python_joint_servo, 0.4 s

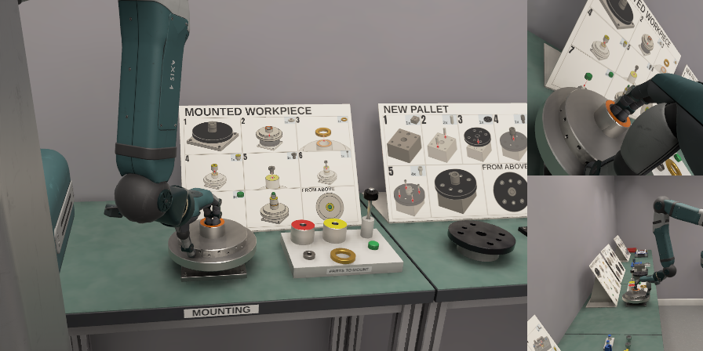R joints 39 62 131 -71 2, 428 -275 82, 29 -21 -93, 71 -60 36, 66, tips 15 7 124, 22 88 126, 8 87 126. Torso joints 827. Camera -328 -173 483, 90 -26 -35, -27 -96 3
arm.servo_j([0.676, 1.074, 2.280, -1.231, 0.028])
arm.gripper.move(0.066)
arm.move_thumb(0.015, 0.007, 0.124)
arm.move_index(0.022, 0.088, 0.126)
arm.move_middle(0.008, 0.087, 0.126)
torso.move(0.827)

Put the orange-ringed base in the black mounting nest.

arm.servo_j([0.676, 1.009, 2.324, -1.209, 0.027])
arm.gripper.move(0.062)
arm.move_thumb(0.015, 0.013, 0.124)
arm.move_index(0.023, 0.087, 0.126)
arm.move_middle(0.006, 0.084, 0.125)
